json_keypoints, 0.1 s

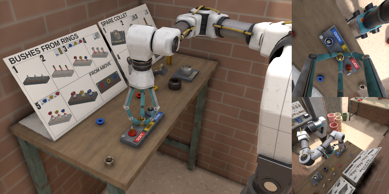R 435 67 38, 1 0 -100, -57 82 0, 21, tips 0 -18 199, 14 9 200, -15 9 200. Base. Camera 15 610 573, 50 -68 -54, -80 -60 0
{"arm": {"points": [434.5, 66.5, 158.0, 446.8, 49.8, 38.1, 423.5, 83.8, 38.0], "thumb": [0.0, -17.5, 199.5], "index": [14.0, 8.5, 199.5], "middle": [-14.8, 8.6, 200.1]}, "base": [0.0, 0.0, 0.000]}

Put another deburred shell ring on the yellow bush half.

{"arm": {"points": [435.3, 66.4, 157.7, 443.3, 55.6, 37.7, 428.2, 77.6, 37.7], "thumb": [0.0, -14.2, 198.5], "index": [8.6, 5.2, 198.0], "middle": [-8.0, 5.5, 198.1]}, "base": [-0.1, 0.1, 0.000]}
